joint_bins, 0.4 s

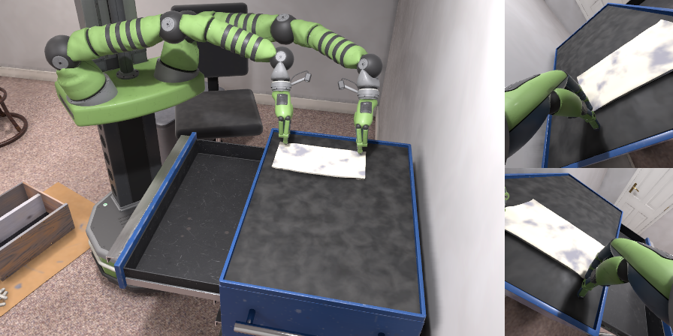R joints -60 88 -44 39 -4 67 90, 670 276 983, 3 7 -100, 77 -64 -3, 11, tips 16 21 147, 15 61 144, 6 33 78. L joints 36 69 57 39 -45 59 -54, 840 442 983, 5 5 -100, -74 68 0, 11, tips 16 -21 147, 15 -61 144, 6 -33 78. Torso joints 539. Camera 1705 -522 1835, -67 43 -60, 54 84 0

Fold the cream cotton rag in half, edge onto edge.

128 124 128 128 128 129 126 24 128 128 128 128 128 128 128 128 128 127 125 128 129 129 128 129 23 128 128 128 128 128 128 128 128 128 128
